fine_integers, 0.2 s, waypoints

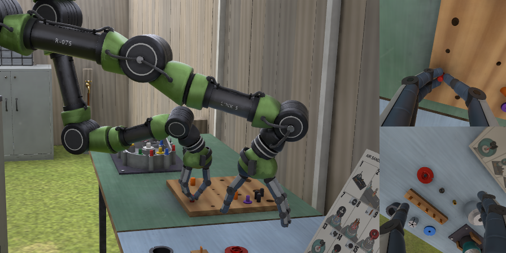R 707 -237 133, 0 -1 -100, 94 -34 0, 126, tips 0 -75 146, 12 74 147, -12 74 147. L 532 135 40, -8 -3 -100, 87 49 -8, 0, tips 0 9 146, 12 -8 146, -12 -9 147. Base. Camera 668 -1392 567, -10 97 -20, 99 11 3
70684,-23722,13335,25681,18043,-84,12610,0,-7485,14559,1152,7363,14674,-1152,7363,14674,53188,13507,4044,-15630,-26651,1027,6,0,870,14565,1152,-751,14648,-1152,-939,14702,0,0,0

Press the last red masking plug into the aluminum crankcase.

70675,-23706,13340,25676,18040,-95,12610,0,-7483,14560,1152,7360,14675,-1151,7360,14675,53173,13511,4944,-15630,-26650,1026,0,0,468,14422,1152,-418,14529,-1151,-588,14655,3,2,3
